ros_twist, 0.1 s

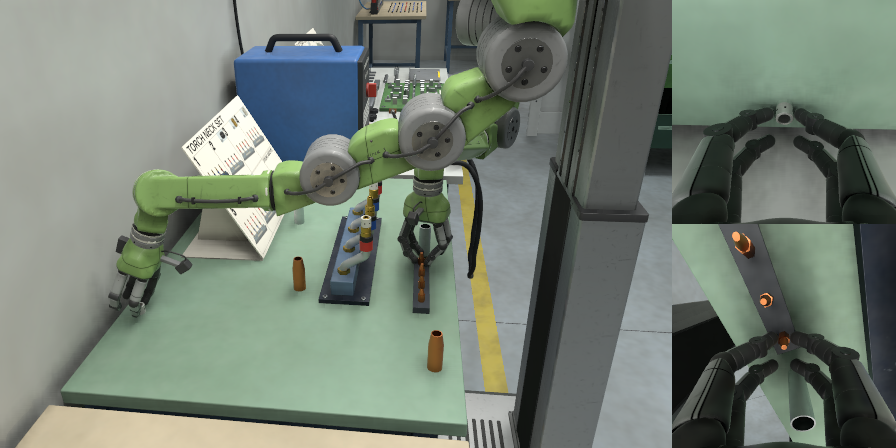R 201 2 29, 0 0 -100, 95 -33 0, 13, tips 18 -14 147, 18 15 147, -18 15 147, -18 -15 147. L 761 224 24, 37 0 -93, 0 100 0, 22, tips 18 19 147, 18 -19 147, -18 -18 147, -18 20 146. Base. Camera 230 1089 652, 13 -88 -45, -99 -13 -3

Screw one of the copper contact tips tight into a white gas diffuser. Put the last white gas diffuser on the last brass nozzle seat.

right_twist: {linear: {x: 0.000, y: 0.000, z: 0.000}, angular: {x: 0.00, y: 0.00, z: 0.00}}
right_gripper: {position: 0.000}
right_thumb: {thumb_x: 0.000, thumb_y: -0.010, thumb_z: 0.001}
right_index: {index_x: 0.000, index_y: -0.017, index_z: 0.000}
right_middle: {middle_x: 0.000, middle_y: -0.015, middle_z: 0.000}
right_ring: {ring_x: 0.000, ring_y: 0.016, ring_z: 0.000}
left_twist: {linear: {x: 0.000, y: 0.000, z: 0.000}, angular: {x: 0.00, y: 0.00, z: 0.00}}
left_gripper: {position: 0.014}
left_thumb: {thumb_x: 0.000, thumb_y: -0.014, thumb_z: 0.000}
left_index: {index_x: 0.000, index_y: 0.013, index_z: 0.000}
left_middle: {middle_x: 0.000, middle_y: 0.015, middle_z: -0.005}
left_ring: {ring_x: 0.000, ring_y: -0.012, ring_z: 0.000}
cmd_vel: {linear: {x: 0.000, y: 0.000}, angular: {z: 0.00}}
